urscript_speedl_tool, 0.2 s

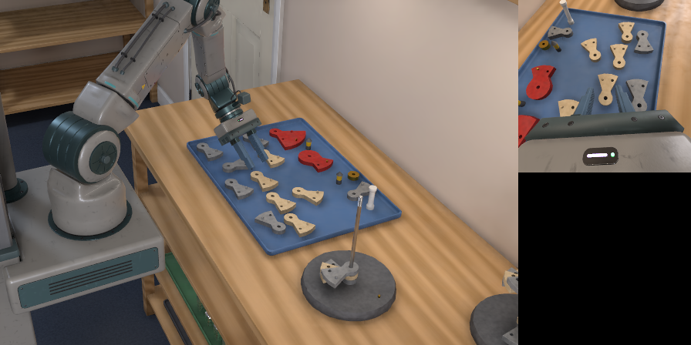R 28 965 1489, 52 70 -48, -68 0 -74, 39. Base. Camera 1024, 2 56 83, 100 -3 0

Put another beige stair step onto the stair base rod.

speedl(in_tool([-0.050, 0.004, 0.050, 0.00, 0.00, 0.00]), a=5)
rq_move(164)
set_base([0.000, 0.000, 0.00])
